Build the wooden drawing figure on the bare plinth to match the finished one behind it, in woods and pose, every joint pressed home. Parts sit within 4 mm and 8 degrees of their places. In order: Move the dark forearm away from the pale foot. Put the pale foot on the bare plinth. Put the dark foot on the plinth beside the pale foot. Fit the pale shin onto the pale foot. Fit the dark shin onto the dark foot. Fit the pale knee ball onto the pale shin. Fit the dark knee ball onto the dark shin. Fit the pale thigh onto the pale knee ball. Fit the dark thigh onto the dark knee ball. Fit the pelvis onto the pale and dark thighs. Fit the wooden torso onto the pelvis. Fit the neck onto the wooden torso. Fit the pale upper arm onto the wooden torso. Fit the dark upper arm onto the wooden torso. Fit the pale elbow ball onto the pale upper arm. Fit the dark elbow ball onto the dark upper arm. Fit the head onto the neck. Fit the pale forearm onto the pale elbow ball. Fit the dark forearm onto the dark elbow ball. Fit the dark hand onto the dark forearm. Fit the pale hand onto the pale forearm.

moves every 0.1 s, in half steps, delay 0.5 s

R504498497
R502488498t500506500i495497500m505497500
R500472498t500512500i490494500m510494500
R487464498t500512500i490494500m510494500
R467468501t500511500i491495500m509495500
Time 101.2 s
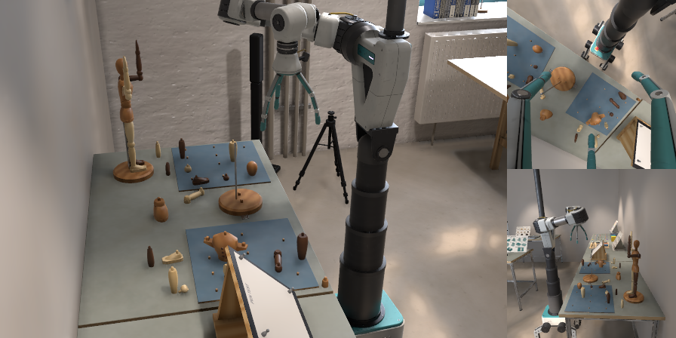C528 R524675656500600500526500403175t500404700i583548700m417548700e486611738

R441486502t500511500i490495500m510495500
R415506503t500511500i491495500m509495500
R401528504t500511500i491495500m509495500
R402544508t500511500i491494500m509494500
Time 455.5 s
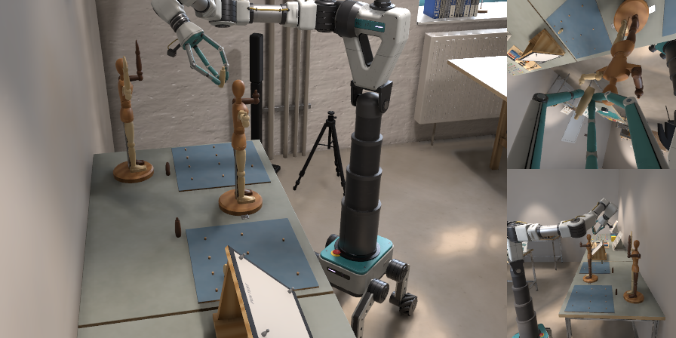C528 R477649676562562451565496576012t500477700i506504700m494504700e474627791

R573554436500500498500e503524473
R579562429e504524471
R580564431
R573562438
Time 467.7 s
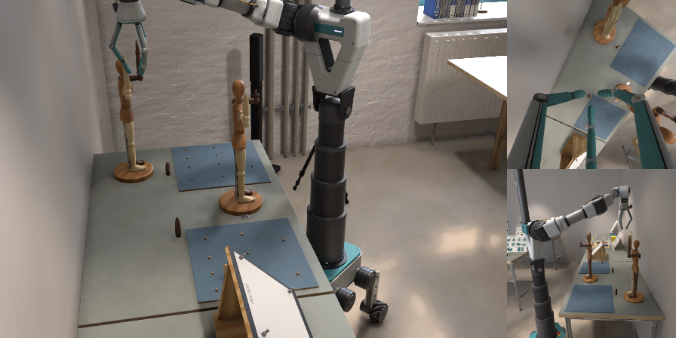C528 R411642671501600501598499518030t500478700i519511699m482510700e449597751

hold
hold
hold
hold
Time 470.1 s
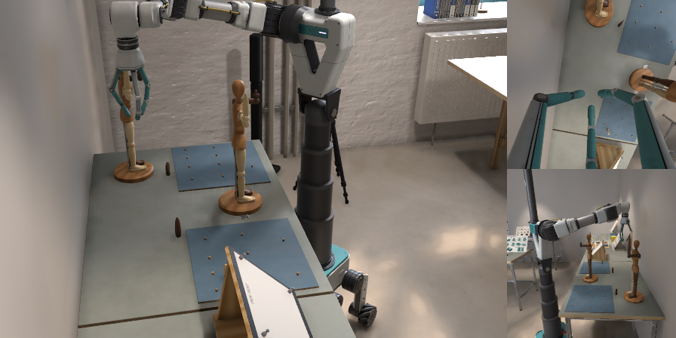C528 R414674656500600501599500487030t500478700i519511699m482510700e434609746

R554618463498538500500
R555616460498538500500
R557616460498536500500
R555616460498536502500e531560451
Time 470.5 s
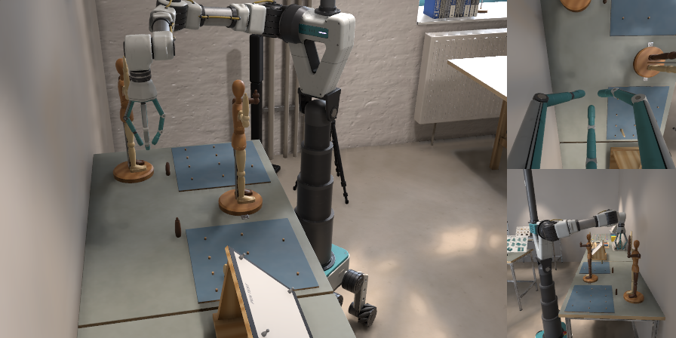C528 R423698649500600501592500461030t500478700i519511699m482510700e434619740

R553612461498534502500
R552606463498530500500
R541590471498522500500
R529570482500516500500
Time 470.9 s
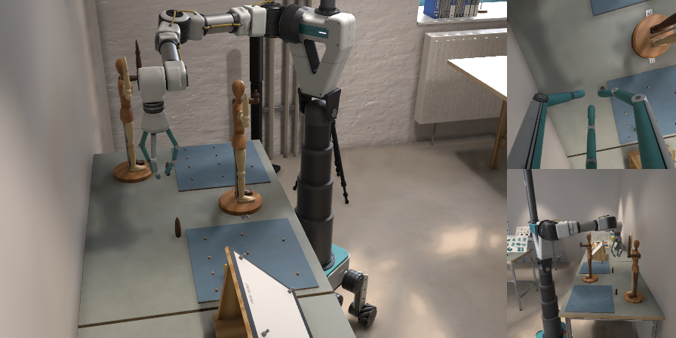C528 R431719642501600501581500441030t500478700i519511699m482510700e437629732

R516540491
hold
R506502499
R504498501498500500500
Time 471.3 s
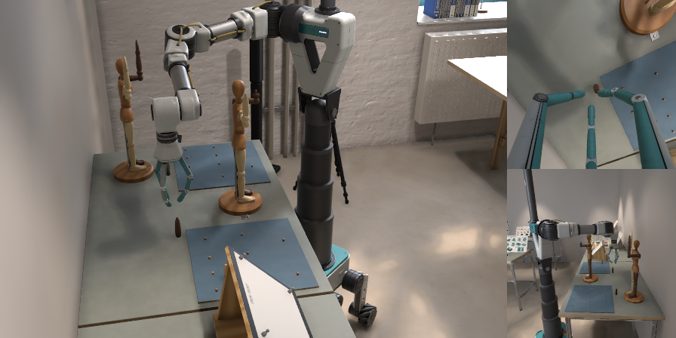C528 R440737635500600500569500428030t500478700i519511699m482510700e443639724

hold
hold
hold
hold
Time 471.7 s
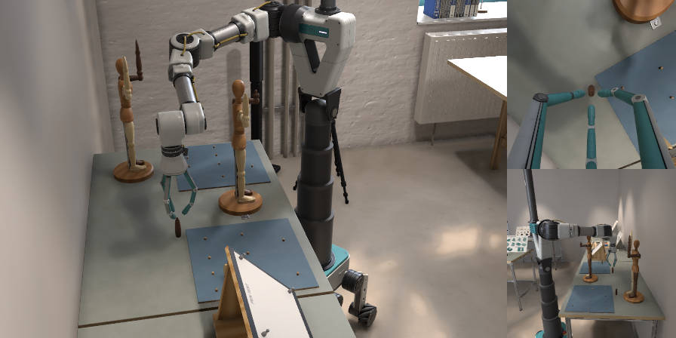C528 R441743634500600501566500425030t500478700i519511699m482510700e446642722

hold
R500496500
hold
hold
hold
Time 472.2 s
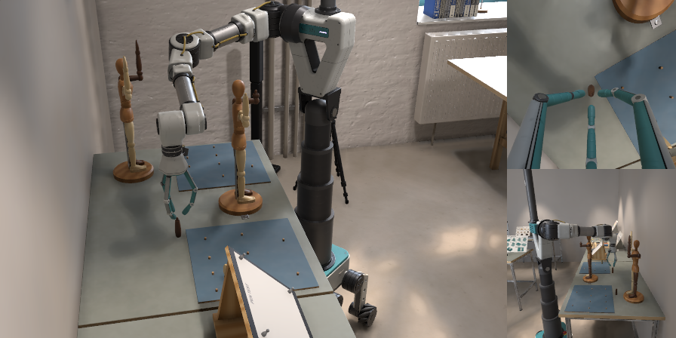C528 R441743634500600500566500425030t500478700i519511699m482510700e445643723

R504518501t500501500
R504536501e511520492
R504550501e514528489
R502550502500502502500
R504546501
R504540501
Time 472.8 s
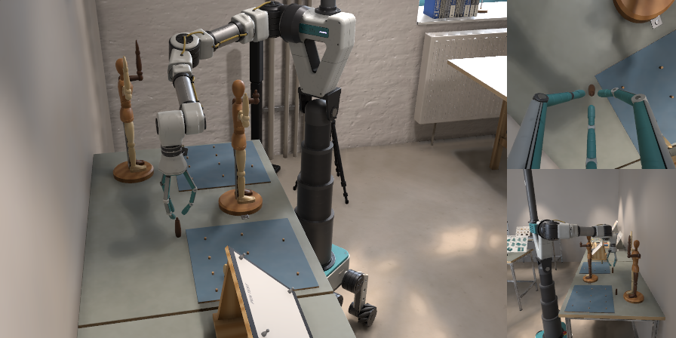C528 R441743634500600500566500425030t500478700i519511699m482510700e445643722

R504534501
R502526502
hold
R502506502
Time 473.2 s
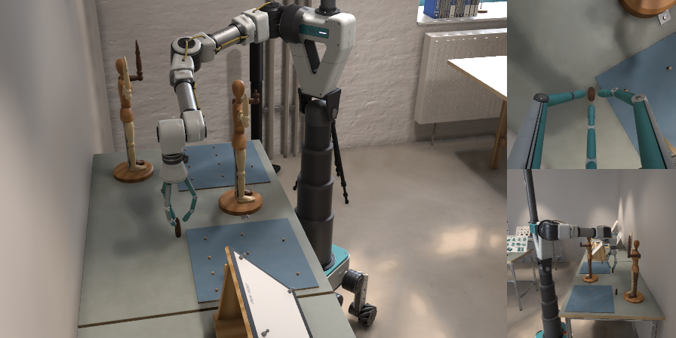C528 R441751634500600500566500425029t500479700i519511699m482510700e447647721

hold
hold
hold
Rt500503500i498499500m503499500
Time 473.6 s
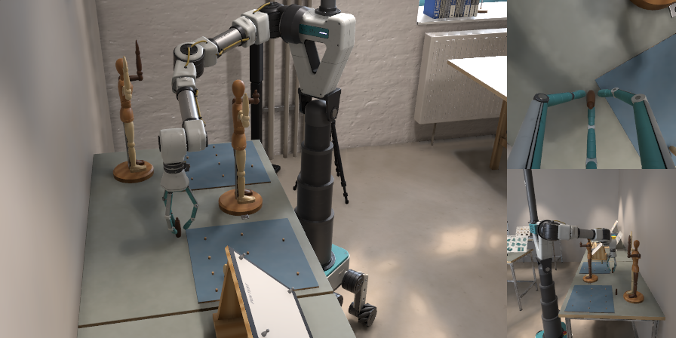C528 R441757634500600500565500424029t500479700i519511699m482510700e449651720

Rt500505500i496498500m505497500
Rt500505500i496498500
Rt500505500i496498500m505497500
Rt500505500i496498500m505497500
Rt500505500i496497500m505497500
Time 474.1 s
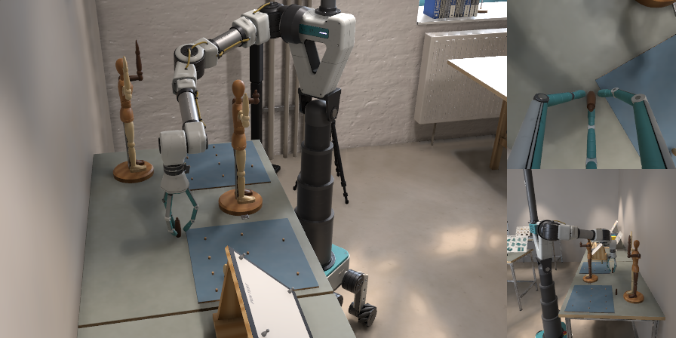C528 R441758634500600500566500424029t500479700i519511699m482510700e449651720

Rt500503499i496498499m505497498
Rt500508497i490494496m511494495
Rt500513495i483490493m517490492
Rt500514494i482490492m518490492
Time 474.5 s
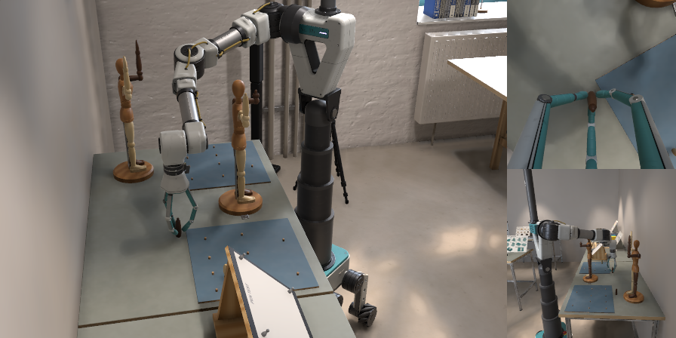C528 R441758634500600500566500424018t500485700i514508699m487507700e449651720

hold
hold
Rt500512496
Rt500510497i485492494m514490494
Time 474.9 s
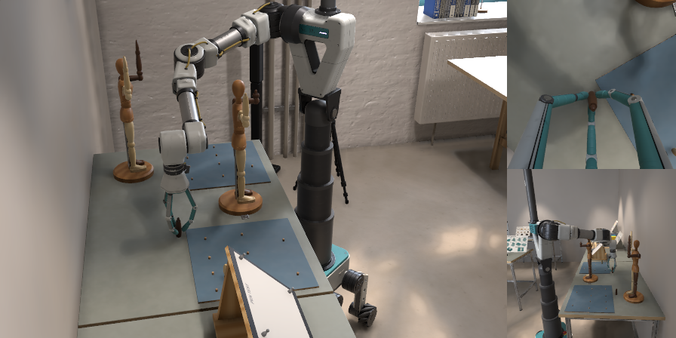C528 R441758634500600500566500424015t500487700i513508700m488507700e449651720

Rt500508498i488493495m512492495
hold
hold
R502472502t500509497m512493495
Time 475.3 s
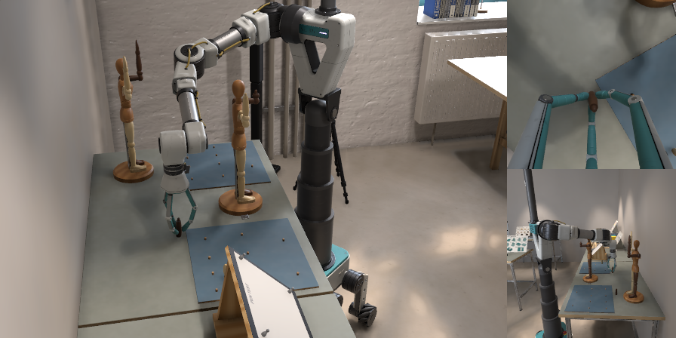C528 R441758634500600500566500424013t500488698i513508699m489507699e449651720

R503446504500498500500
R504412511e471448520
R507394523500496498500e463436528
R507380535500494498500e455426542
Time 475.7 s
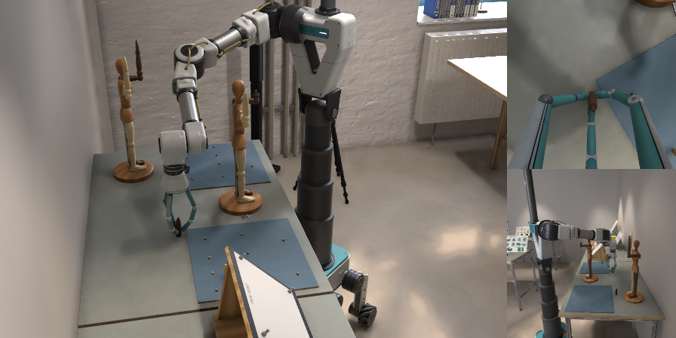C528 R441758634500600500566500424014t500487699i513507699m489506700e449651720

R510376547500492498500e452426557
R514378558502492498500e454428563
R518380566502490498500t500511496i485492494m515491494e457430570
R519386574502490498500t500513496i484491493m516490493e460436573
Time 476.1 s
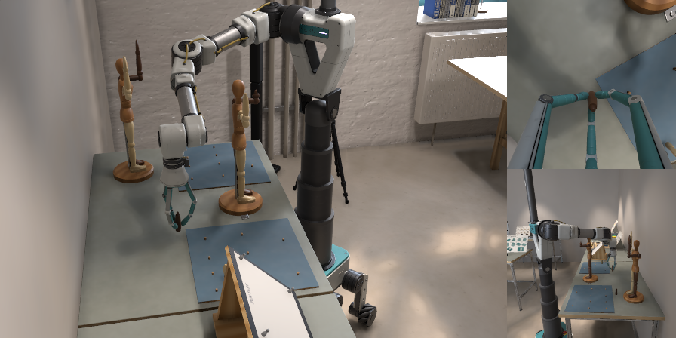C528 R441751635500600500566500425014t500487699i513507699m489506700e446647722

R522390577502490498500i483490493m517490493e464442575
R527394580502492498500e469442578
R529396582502492498500m517490492
R533398583502490498500
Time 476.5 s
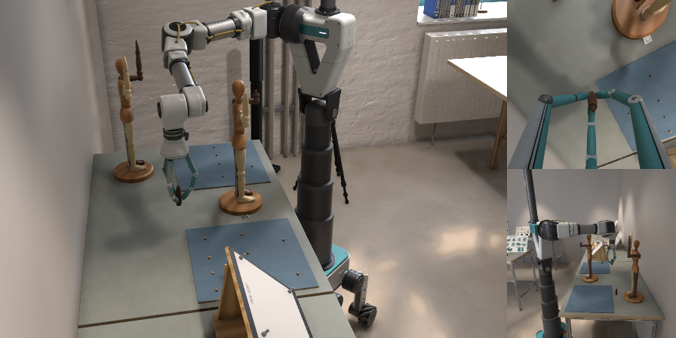C528 R442730642500600499569499428014t500487699i513507699m489506700e438633731

R536400585502490498500
R540402586502490498500
R544404587502490498500
R548404586502490498500e494456571
